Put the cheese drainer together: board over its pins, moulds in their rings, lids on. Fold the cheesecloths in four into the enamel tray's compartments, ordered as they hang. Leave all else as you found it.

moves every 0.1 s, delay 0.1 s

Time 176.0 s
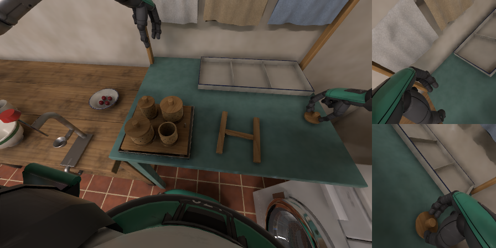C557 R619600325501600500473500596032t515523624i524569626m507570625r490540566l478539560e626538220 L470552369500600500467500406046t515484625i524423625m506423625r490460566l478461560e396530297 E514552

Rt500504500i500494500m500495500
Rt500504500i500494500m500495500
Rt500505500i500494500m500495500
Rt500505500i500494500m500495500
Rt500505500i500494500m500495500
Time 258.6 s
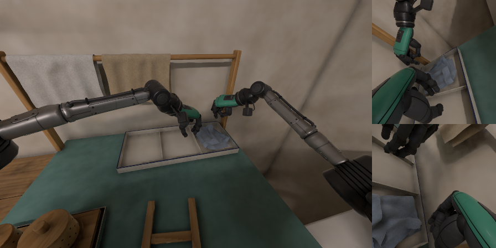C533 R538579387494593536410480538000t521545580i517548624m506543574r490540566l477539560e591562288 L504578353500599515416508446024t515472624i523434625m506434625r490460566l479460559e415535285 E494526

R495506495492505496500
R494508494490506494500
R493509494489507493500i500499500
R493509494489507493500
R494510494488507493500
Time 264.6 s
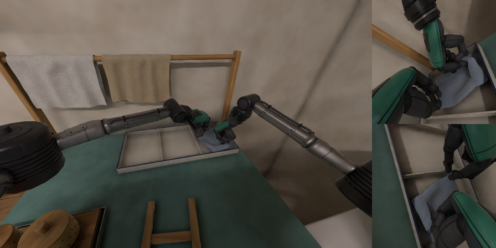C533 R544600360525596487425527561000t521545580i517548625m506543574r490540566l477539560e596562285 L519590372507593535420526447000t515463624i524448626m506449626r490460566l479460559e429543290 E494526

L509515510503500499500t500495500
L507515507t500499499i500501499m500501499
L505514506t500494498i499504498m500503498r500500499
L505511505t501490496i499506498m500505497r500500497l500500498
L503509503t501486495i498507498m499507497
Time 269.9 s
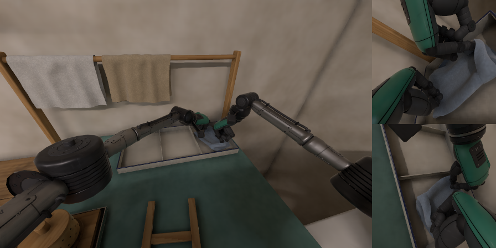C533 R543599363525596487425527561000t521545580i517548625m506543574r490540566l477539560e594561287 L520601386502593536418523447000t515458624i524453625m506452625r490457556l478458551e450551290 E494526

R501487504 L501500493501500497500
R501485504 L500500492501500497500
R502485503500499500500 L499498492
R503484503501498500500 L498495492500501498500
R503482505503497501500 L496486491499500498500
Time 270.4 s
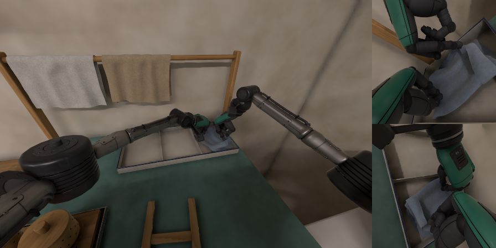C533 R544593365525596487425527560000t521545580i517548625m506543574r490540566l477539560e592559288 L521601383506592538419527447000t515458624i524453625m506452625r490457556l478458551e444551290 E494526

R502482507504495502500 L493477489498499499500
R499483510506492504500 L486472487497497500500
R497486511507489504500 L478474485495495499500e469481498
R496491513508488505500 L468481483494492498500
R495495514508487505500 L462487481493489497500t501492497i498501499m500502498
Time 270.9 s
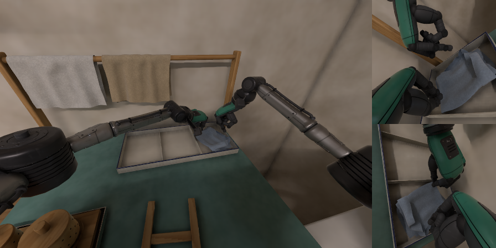C533 R544584369521598497418519553000t521545580i517548625m506543574r490540566l477539560e592556289 L515591377506594535422526443000t515458624i524453625m506452625r490457556l478458551e432545290 E494526

R493497514508487505500 L460491479493488497500r500500501l500501501
R492498513507486505500 L460491478493488497500r500501501
R492498514508486506500 L459491478493488496500t502487496i499504498m499505497
R493498515508486506500 L458492479493487496500t502487495i499504498r499500500l501500500e463492481
R493498514508487505500e492497505 L458492480493487497500r500499499
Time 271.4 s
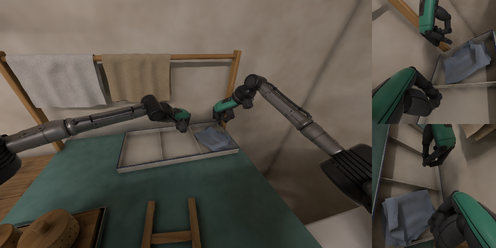C533 R540582377511598514406505534000t521545580i517548625m506543574r490540566l477539560e588557291 L496585367506596526436524427000t514458624i523453625m506451625r490458557l478459552e411541283 E494526

R494497514507488505500 L460492481493488497500t502491497i499502499m500504498
R495497512507489505500 L466493483493490497500t502489496
R496499509505491504500 L473496486494492498500i499503498m500505497
R497499506503494502500 L484497491496495499500
R499499503502497501500 L492498496498497500500t502489496i499502498
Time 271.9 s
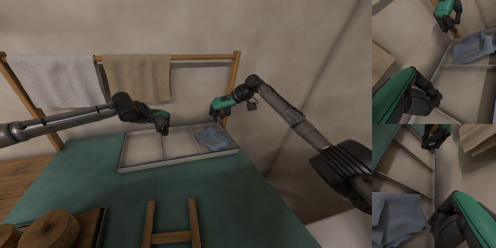C533 R537582384498596527401494514000t521545580i517548625m506543574r490540566l477539560e584556294 L478582358507598517453519414000t514458624i523453624m506451625r490457556l479459552e397539274 E494526

Lt502490496m500504498
Lt502489496
L500500499t502488496m499505498
R500500500 Lt502487495i499503498m499505497
hold
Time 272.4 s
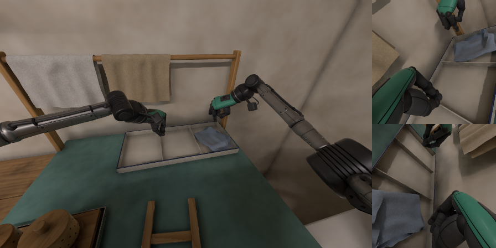C533 R537582385497596528401493511000t521545580i517548625m506543574r490540566l477539560e583556294 L476581356507599516455517412000t514458624i523453624m506451625r490457556l479459552e396538273 E494526

Lt503489496m500505497
Lt503488495
Rt500500504i500505502m500500502 Ll500499499
Rt499496523i498520504m500502516
Rt497476541i501538504m499515537l501500500
Rt495452539i503544501m499547547
Rt496448521i506535497m501559534
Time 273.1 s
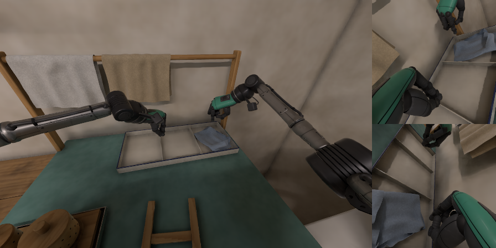C533 R537582385497596528401493512000t520541602i516567629m506545591r490540566l478539560e583556294 L476581356507599515455517412000t514458623i523453624m506451625r490457556l478458551e396538273 E494526

Rt498467504i506523495m502544514
Rt499484497m501524501
hold
Rm500505500
hold
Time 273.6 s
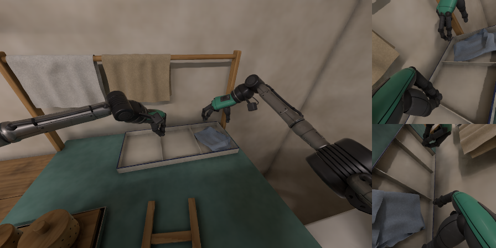C533 R537582385497596528401493512096t515489623i523601626m506605625r490540566l478538560e583556294 L476581356507599515455517412000t514458623i523453624m506451625r490457556l478458551e396538273 E494526

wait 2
Rt500511502i501498500m500494500
Rt500516502i501492500m500489500
Rt500516501i501492499m500488500
Rt500511500m500488500
Rt500510500i500494499m500488500
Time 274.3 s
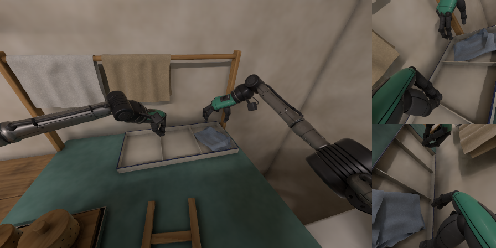C533 R537582385497596528401493512075t515504625i524592626m506595625r490540566l478538560e583556294 L476581356507599515455517412000t514458623i523453624m506451625r490457556l478458551e396538273 E494526

Rt500512500i500489500m500488500
Rt500513500i500487500m500488500
Rt500510500i500488500m500488500
Rt500509500i500488500m500488500
Rt500509500i500488500m500488500
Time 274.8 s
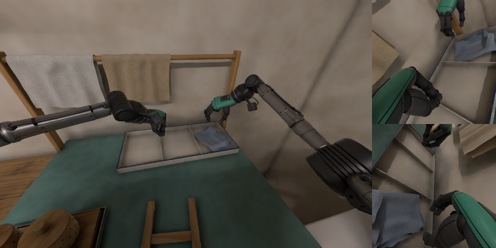C533 R537582385497596528401493512042t515520625i524577625m506576625r490540566l478538560e583556294 L476581356507599515455517412000t514458623i523453624m506451625r490457556l478458551e396538273 E494526

Rt500500499i500499500m500499500
Rt500506498i499496499m500496499r500500499l501501499
Rt500503500i500496500m500496500r499500500l501501500
Rt500504499i500496499m500496499r500500499l501500499
Rt501508498i500495499m500496498r500501498l500500498
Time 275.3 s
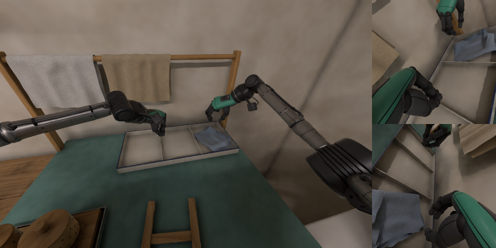C533 R537582385497596528401493512025t515527624i524568625m506567625r490540566l479539559e583556294 L476581356507599515455517412000t514458623i523453624m506451625r490457556l478458551e396538273 E494526

Rt500501500i500498500m500499500r500500501l500499500
Rt500503500m500498500r500500501l500501500
Rt499496502i500501501m500501502l500500501
Rt500501500i500499500m500499500
Rt500498501i500500501m500501501
Ri501500500
Ri500501500
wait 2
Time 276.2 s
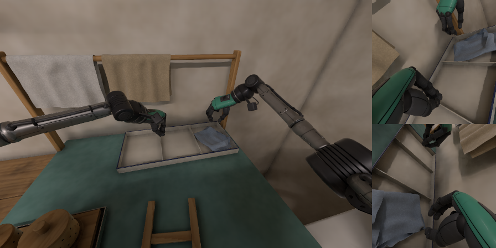C533 R537582385497596528401493512022t515529624i524566625m506566626r490540566l478539559e583556294 L476581356507599515455517412000t514458623i523453624m506451625r490457556l478458551e396538273 E494526

hold
R500501500
R500503501500499499500
R500507503500498498500
R499511506500496498500
R499516509499495497500
R499518510499495497500
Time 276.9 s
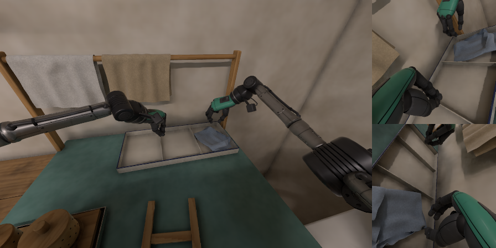C533 R537584386498596528401495509022t515529624i524566625m506566626r490540566l478539559e580555295 L476581356507599516455517412000t514458623i523453624m506451625r490457556l478458551e396538273 E494526

R499518509500496497500
R500516507501497497500
R500515505501498498500
R501514504500499499500
R500514502
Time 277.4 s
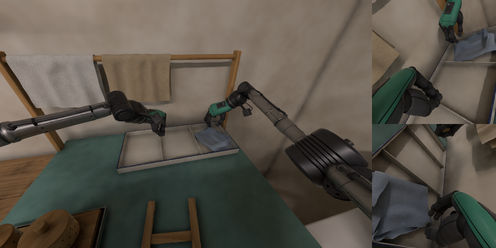C533 R537593390500596528400500502022t515529624i524566625m506566626r490540566l478539559e571553299 L476581356507599515455517412000t514458623i523453624m506451625r490457556l478458551e396538273 E494526

R500512501
R500511501
R501508501
R500504500
R500502500
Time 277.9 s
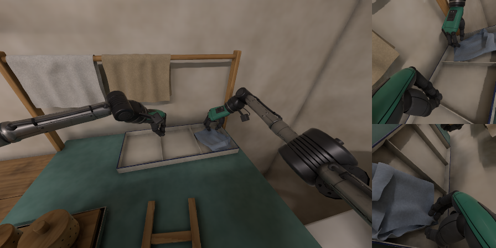C533 R537599391500596527400500502022t515529624i524566625m506566626r490540566l478539559e568553299 L476581356507599515455517412000t514458623i523453624m506451625r490457556l478458551e396538273 E494526

R500500500
hold
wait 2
R500500499500500501500
R500501498500500502500
R501502498500500504500
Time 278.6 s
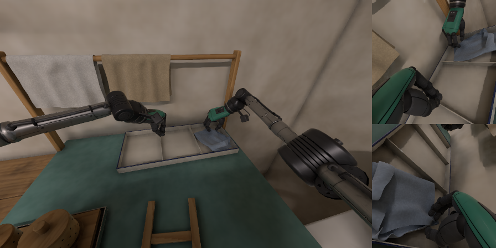C533 R537600391500596527400500502022t515529624i524566625m506566626r490540566l478539559e568553299 L476581356507599515455517412000t514458623i523453624m506451625r490457556l478458551e396538273 E494526

R502502497501500506500
R502502498501500506500
R501501498500500504500
R500500499
hold
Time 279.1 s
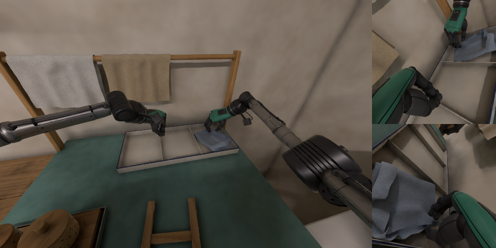C533 R537601390493596528400492502022t515529624i524566625m506566626r490540566l478539559e571556298 L476581356507599515455517412000t514458623i523453624m506451625r490457556l478458551e396538273 E494526

hold
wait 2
Rt500504500i500496500m500495500
Rt500505500i500495500m500494500
R499499500t500505500i500495500
R498499499t500505500i500495500m500494500
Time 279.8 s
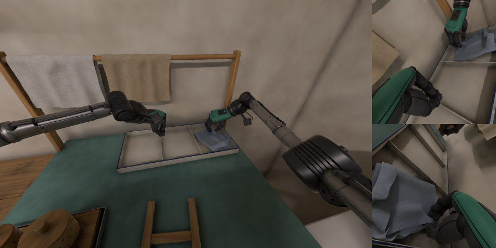C533 R537601390492596528400491502015t515532625i524562626m506561626r490540566l478539559e571556298 L476581356507599515455517412000t514458623i523453624m506451625r490457556l478458551e396538273 E494526

R498499499t500505500i500495500m500494500
R498499499t500505500i500495500m500494500
R498498499t500505500i500494500m500494499
R498498499t500506500i500494500m500494499
R498499500t500506499i500494499m500494499
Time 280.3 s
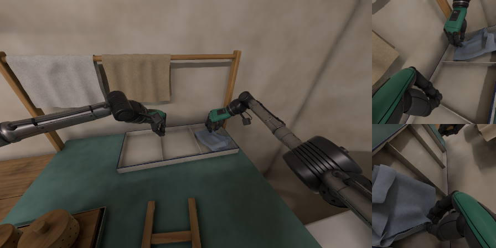C533 R536600390492596528400491502002t515537625i524556626m506553626r490540566l478539559e571557298 L476581356507599515455517412000t514458623i523453624m506451625r490457556l478458551e396538273 E494526

Rt500509499i500493498m500494499
R498499500t500506498i499495499m500498499
Rt500511496i498494498m499496497r500500499
Rt501516495i497492497m499493496r500500497l501500497
Rt501517495
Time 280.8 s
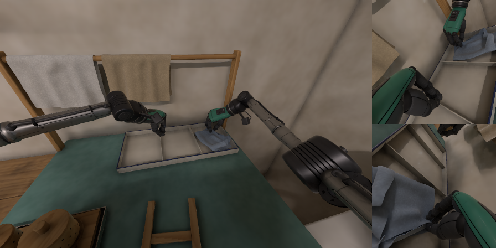C533 R535600390492596528400491502001t515537626i524552626m506552626r490540566l478539559e571557298 L476581356507599515455517412000t514458623i523453624m506451625r490457556l478458551e396538273 E494526

Rr500500497
Rr500500497l501501497
hold
Rr500500497
Rr500500497l500500498
Ri498492497m499492496l500500498
Rt501520493i497490496m499490495r500501497
R500499499l500501498
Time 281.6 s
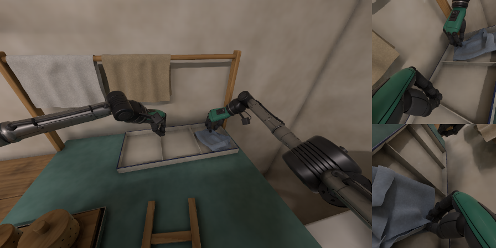C533 R535600390492596528400491502000t515538626i525553626m506553627r490540559l479540553e571557298 L476581356507599515455517412000t514458623i523453625m506451625r490457556l478458551e396538273 E494526

R500495499 Li499504498
R499491498500500499500r499501499
R498487497l500501499
R496485496500500498500r499501499
R495484496500500498500r500502499
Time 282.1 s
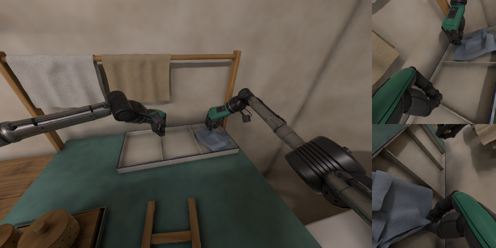C533 R535596389493596528400492502000t515538626i524553626m507553627r490541557l478541551e573557297 L476581356507599515455517412000t514458623i523454624m506451625r490457556l478458551e396538273 E494526

R493483495500500498500
R491482493499500498500
R489482491499500498500
R488483491499500498500
R487484490499500498500e505495500
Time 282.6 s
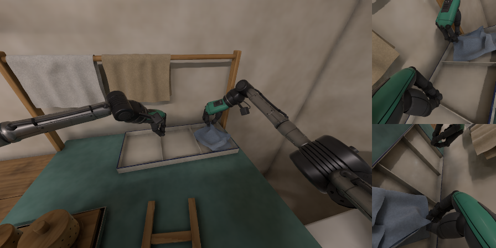C533 R530588386497596527400496502000t515538626i524553626m507553627r490543556l478542550e575556297 L476581356507599515455517412000t514458623i523454624m506451625r490457556l478458551e396538273 E494526

R487484491499500498500
R489486492499500498500
R492490494
R496494497
hold
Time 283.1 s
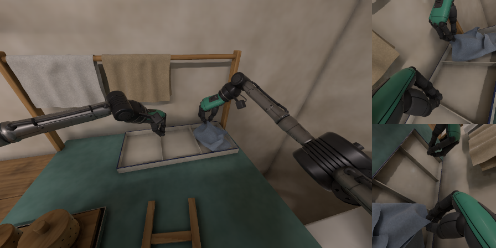C533 R525581382500597526400500502000t515538626i524553626m507553627r490543556l478542550e576554297 L476581356507599515455517412000t514458623i523454624m506451625r490457556l478458551e396538273 E494526

hold
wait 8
R499499499 L499499499t502488496i499500500
R498498498 L498499499t502495498i501495501m500499499r500501502l500501501
R495497497501500499500 L495499498500499499500t501508500i502487501m500488500r500504504l501502505
R492496497 L492499498500498499500t501517501i501484501m500482501r500502508l500501506
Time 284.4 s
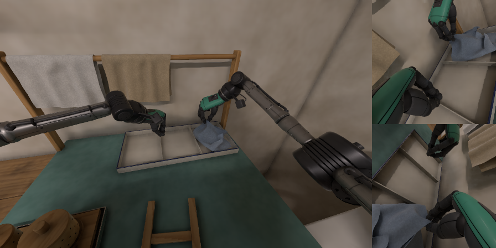C533 R525581382500597526400499502000t515538626i524553626m507553627r490543556l478542550e576554297 L475581356507599515455517412000t514458623i523452625m506450625r490457556l478458551e396538272 E494526

R486494495502500500500 L487498497500497500500t500518502i500482500m500484501r500501507l501502507
R481492494502500500500 L483497496500497500500i499487500m500489501r500500505
R478492493502500500500 L478497494500497500500t500505500
R476491492502499500500 L477497493500496500500m500498500r500500502l500500501
R476492492503499500500 L476497494500496499500
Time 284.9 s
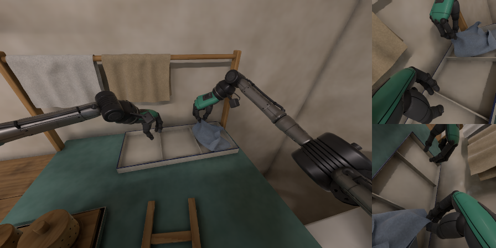C533 R517578380501596528400500502000t515538626i524553626m507553627r490543556l478542550e575554297 L468580354507598516459517410029t515475625i524432626m506431625r490460565l479461559e391538268 E494526

R475494493 L477497495499495499500
R475499493502500500500 L476498496499495498500
R475502494 L476498495499495498500e489497485
R475504494502500500500 L476498495499494497500
R474505493 L477497496499494497500
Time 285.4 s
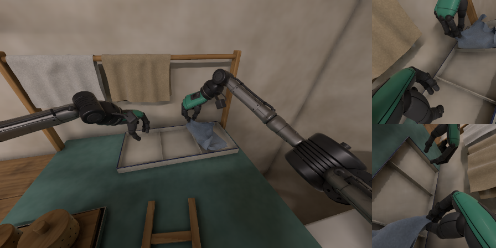C533 R505576376501595532400500501000t515538626i524553626m507553627r490543556l478542550e572555298 L456579352508598516467517407030t515475624i523431626m506431625r490460566l479461560e385538260 E494526

R475506493501500500500 L477498497499494497500
R475506494501500500500 L477499497499494497500
R476507495 L476500496498494497500
R476508496501500500500 L475501495498495497500
R476509497 L475500496498495498500
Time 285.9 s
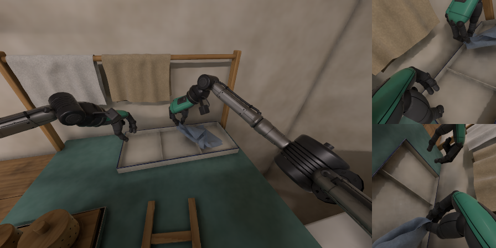C533 R492579374501594534400501501000t515538626i524553626m507553627r490543556l478542550e566557299 L445579350512598515479517404030t515475624i523431626m506431625r490460566l479461560e380539253 E494526

R476509498501500500500e487499502 L475500496497495498500
R476510499 L475499496497495498500
R477510500 L474499496497495498500
R476511500 L475499496497495498500
R477512501 L475500495497495498500
